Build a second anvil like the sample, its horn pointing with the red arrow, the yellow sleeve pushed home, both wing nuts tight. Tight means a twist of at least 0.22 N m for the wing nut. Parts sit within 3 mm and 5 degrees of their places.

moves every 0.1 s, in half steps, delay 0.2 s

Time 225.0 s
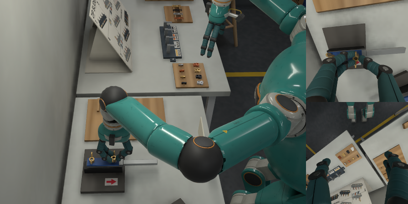C544 R557680517500600500453500412126t500425646i512574647m488574647e585651579 L476721424497600500598503482005t500512645i512489646m488490646e527651368

L498502499500536500500
L498502499500538500500
L500502500500538500500
L499502502501536498500
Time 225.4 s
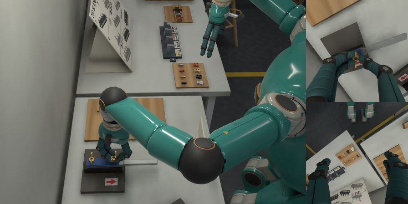C544 R557680517500600500453500412126t500425646i512574647m488574647e585651579 L476721424497600501591503458005t500512645i512489646m488490646e527651368

L497502501501534498500
L499502502500522500500
hold
hold
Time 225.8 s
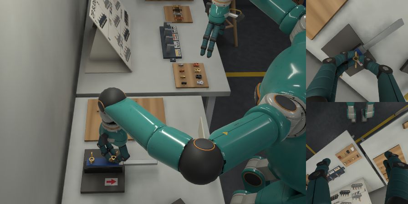C544 R557680517500600500453500412126t500425646i512574647m488574647e585651579 L476721423498600502577503436005t500512645i512489646m488490646e527652368

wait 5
Lt500493498i500506498m500506498
Lt500497499i500502499m500502499
Lt500501500i500499500m500499500
L500502500t500502500i500498500m500498500
Lt500503500i500497500m500497500
Lt500504499i500495500m500496500
Lt500511500i500488501m500486501
Lt500515501i500484501m500482501
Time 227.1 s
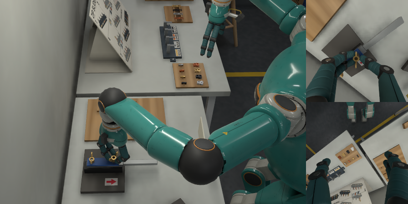C544 R557680517500600500453500412126t500425646i512574647m488574647e585651579 L476721423497600502576503435012t500516645i512486646m488487646e527652368

Lt500512500m500486500
Lt500507500i500492500
hold
Lm500499500
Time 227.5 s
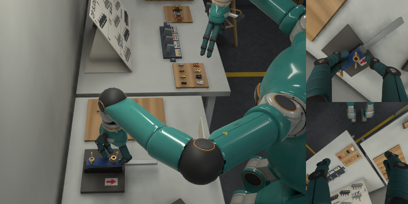C544 R557680517500600500453500412126t500425646i512574647m488574647e585651579 L476722423497600502576503435042t500530645i512471647m488471646e527652368

L499500502500498500500
L497500501499488497500
L495500502498472495500
L495500502498442495500e491492514
L499500502499410497500
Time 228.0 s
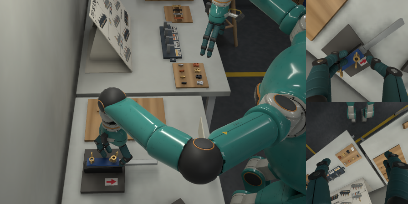C544 R557680517500600500453500412126t500425646i512574647m488574647e585651579 L476721424499600501581502441044t500531645i512470647m488470646e526652369

L502500501500396500500
L503502499500394500500
L500500500499392502500
L498500499500392500500e501494503
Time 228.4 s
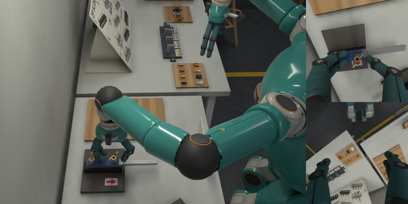C544 R557680517500600500453500412126t500425646i512574647m488574647e585651579 L476722424500600500600500494044t500531645i512470647m488470646e525651370

L500500500500392500500
L500498500500394500500
L501502498500394500500
L500500500500392500500
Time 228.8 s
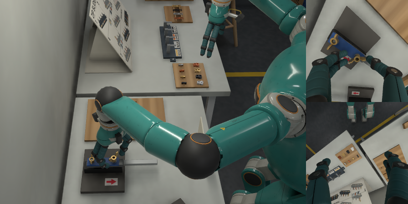C544 R557680517500600500453500412126t500425646i512574647m488574647e585651579 L476721424500600500565500576044t500531645i512470647m488470646e525650370

L499500502500392500500e499496502
L500500500500392500500
L500498500500394500500
L501500498500394500500
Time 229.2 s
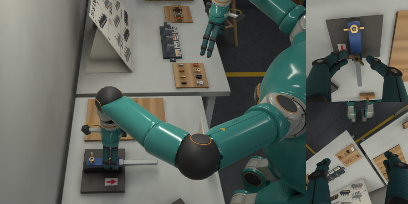C544 R557679517500600500453500412126t500425646i512574647m488574647e585651579 L475722424500600500488500599044t500531645i512470647m488470646e525650370

L500500500500392500500e502494501
L500500500500392500500
L499500502500394500500
L500502500500394500500
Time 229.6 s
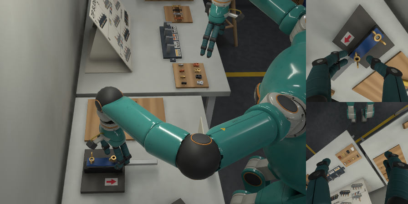C544 R557680517500600500453500412126t500425646i512574647m488574647e585651579 L476721424500600500420500559044t500531645i512470647m488470646e526650370

L500500500500392500500
L500500500500392500500e502494501
L500500500500392500500
L500500500500394500500
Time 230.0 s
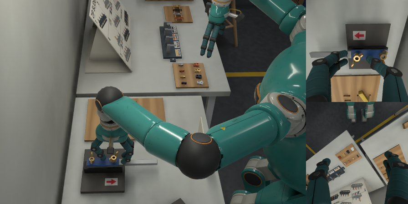C544 R557680517500600500453500412126t500425646i512574647m488574647e585651579 L476722424500600500402500482044t500531645i512470647m488470646e526649370

L501500498501392498500
L500500500500392500500
L500500500500394500500e502494501
L500500500500394500500
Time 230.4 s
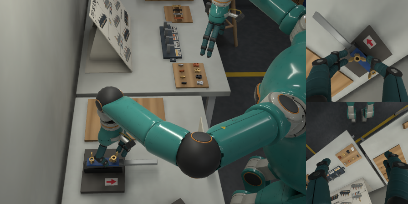C544 R557680517500600500453500412126t500425646i512574647m488574647e585651579 L476722424500600500447500415044t500531645i512470647m488470646e526650370

L500498500500392500500
L500500500500398500500
L500500500500434500500
L500500500500476500500
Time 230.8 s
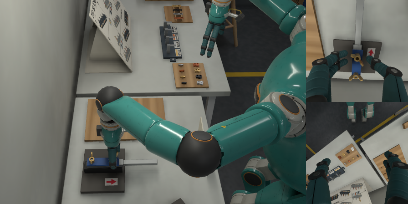C544 R557680517500600500453500412126t500425646i512574647m488574647e585651579 L476721424500600500525500403044t500531645i512470647m488470646e526649370

hold
hold
hold
hold
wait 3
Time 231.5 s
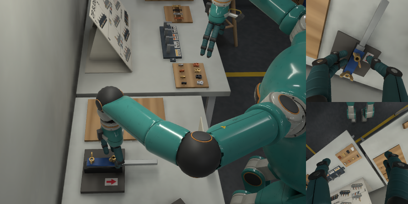C544 R557680517500600500453500412126t500425646i512574647m488574647e585651579 L476722424500600500543500410044t500531645i512470647m488470646e526649370

Lt500495500i500505500m500504500
hold
Lt500495500i500505500m500504500
Lt500495500i500505500m500504500
Lt500495500i500505500m500504500
Lt500495500i500505500m500504500
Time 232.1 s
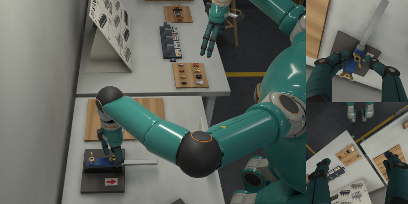C544 R557680517500600500453500412126t500425646i512574647m488574647e585651579 L476722424500600500543500410034t500526645i512475647m488474646e526649370

Lt500495500i500505500m500504500
Lt500495500i500505500m500504500
Lt500495500i500505500m500504500
Lt500495500i500505500m500504500
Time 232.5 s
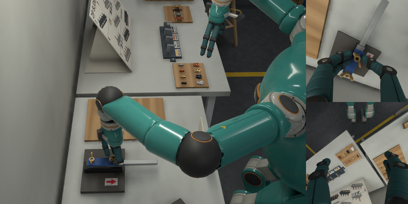C544 R557680517500600500453500412126t500425646i512574647m488574647e585651579 L476722424500600500543500410021t500519645i512481647m488479646e526649370

Lt500495500i500505500m500504500
Lt500501500i500505500m500504500
Lt500501500i500500499m500504501
Li500500499m500504500
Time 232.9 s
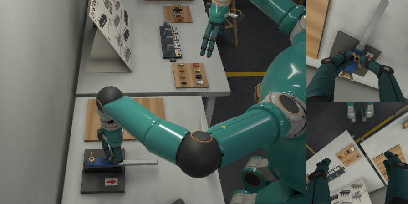C544 R557680517500600500453500412126t500425646i512574647m488574647e585651579 L476721424500600500543500410014t500515646i512485647m488483646e526649370

Lm500505500
Lm500506500
hold
Lm500505500
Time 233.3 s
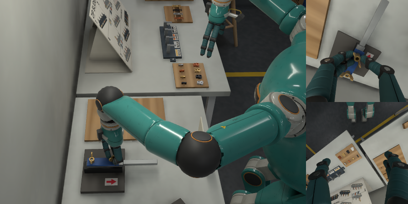C544 R557680517500600500453500412126t500425646i512574647m488574647e585651579 L476722424500600500543500410013t500517646i512485646m488488647e526649370

Lm500506500
Lt500495498i500503499m500503498
Lt500492497i500505498m500504497
hold
Lt500492497i500505498m500505497
Lt500491497i500506498m500507497
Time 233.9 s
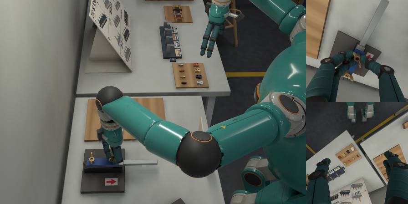C544 R557680517500600500453500412126t500425646i512574647m488574647e585651579 L476722424500600500543500410008t500515645i512486646m488492646e526649370

L500498500500514500500t500491496i500507497
L500498500500552500500
L499500502500584500500i500507498e499496504
L499500502500596500500
L500498500500596500500
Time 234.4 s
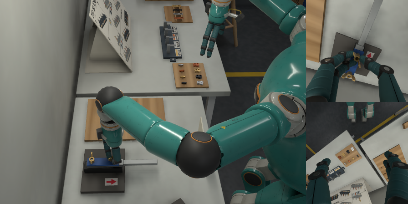C544 R557680517500600500453500412126t500425646i512574647m488574647e585651579 L476722424500600500518500402007t500514645i512486646m488493646e526649370

L500498500500596500500
L499500502500596500500
L500500500500596500500
L500498500500598500500e499496502
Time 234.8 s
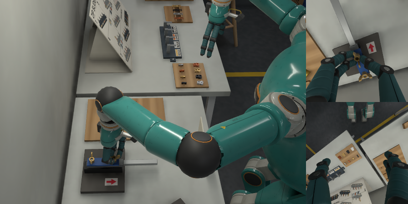C544 R557680517500600500453500412126t500425646i512574647m488574647e585651579 L476722424500600500447500415007t500514645i512486646m488493646e526650370

L500498500500598500500
L500498500500596500500
L501498498500596500500
L500498500500596500500
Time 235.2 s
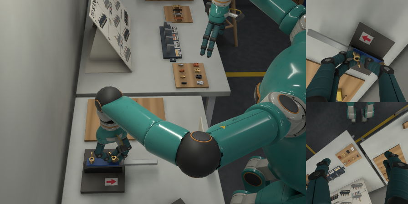C544 R557680517500600500453500412126t500425646i512574647m488574647e585651579 L476722424500600500404501473007t500514645i512487646m488493646e526649370

L500498500499596502500
L500498500499596502500e502496501
L500498500500596500500i500508497m500505498
L498498499500596500500t500491497
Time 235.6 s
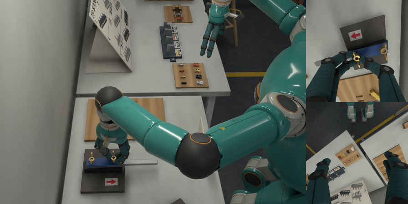C544 R557680517500600500453500412126t500425646i512574647m488574647e585651579 L476722424500600500407500536007t500514645i512487646m488493646e525650370

L498498499500596500500
L498498499500598500500m500506498
L498498499500598500500t500489495i500509496m500508497
L498498499500596500500t500488494i500511495m500509496e503496499
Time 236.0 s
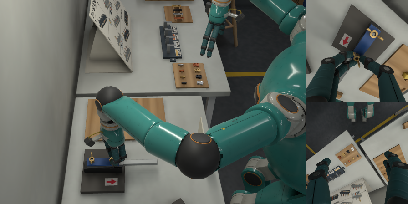C544 R557680517500600500453500412126t500425646i512574647m488574647e585651579 L476722424500600500463501593007t500514645i512487646m488493646e525650370

L500498500500596500500t500487494
L500498500500596500500
L500498500502596501500
L500498500502596501500
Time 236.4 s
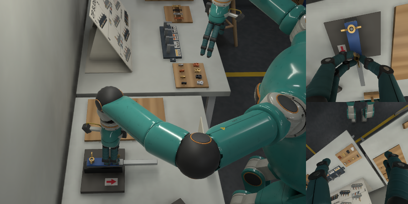C544 R557680517500600500453500412126t500425646i512574647m488574647e585651579 L476722424500600499527501596006t500513645i512487646m488493646e525650370

L499498502500598500500t500489495i500509496m500508497
L499498502500598500500t500488495i500510496e499494504
L499498502500596500500t500490496i500509497m500507497
L499498502500596500500t500488495i500510496m500508496
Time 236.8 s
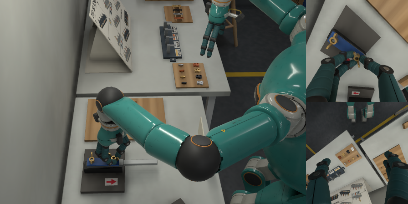C544 R557680517500600500453500412126t500425646i512574647m488574647e585651579 L476722424500600500589500545006t500513645i512487645m488493646e526651369

L499498502500596500500
L501498503500596500500t500487494m500509496
L501498503500598500500i500511496
L501498503500582500500
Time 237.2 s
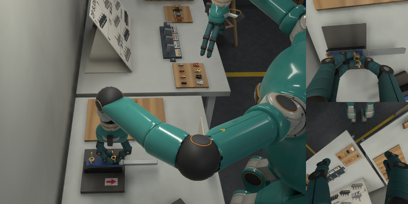C544 R557680517500600500453500412126t500425646i512574647m488574647e585651579 L476722424500600500599500483006t500514645i512488646m488494646e526651369

L501496503500544500500
hold
L501498503
hold
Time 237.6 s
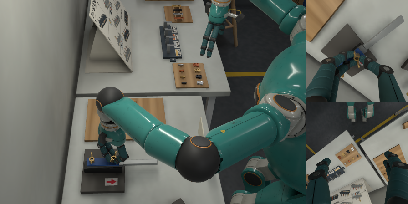C544 R556680517500600500453500412126t500425646i512574647m488574647e585651579 L476722424499600500574500433005t500514645i512488646m488494646e526651369

hold
hold
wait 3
Lt500491496i500507497m500505498
Lt500498499i500502499m500501499
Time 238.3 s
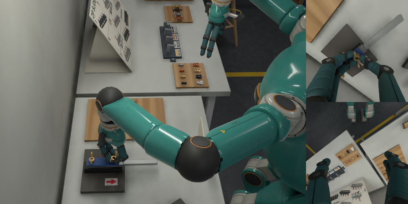C544 R556680517500600500453500412126t500425646i512574647m488574647e585651579 L476722424499600500574500433005t500514645i512488646m488494646e526651369

Lt500501500i500499500m500499500
Lt500502500i500497500m500498500
Lt500503500i500496500m500497500
Lt500505500i500494500m500493500
Lt500514500i500486501m500483500
Lt500513500i500486501m500479500
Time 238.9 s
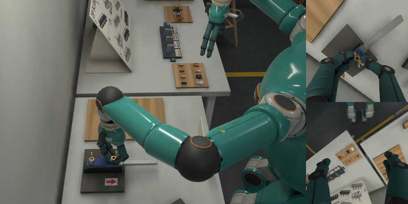C544 R557680517500600500453500412126t500425646i512574647m488574647e585651579 L476721424499600500574501433012t500517645i512485646m488491646e526651369

Lm500484500
Lm500492500
hold
hold
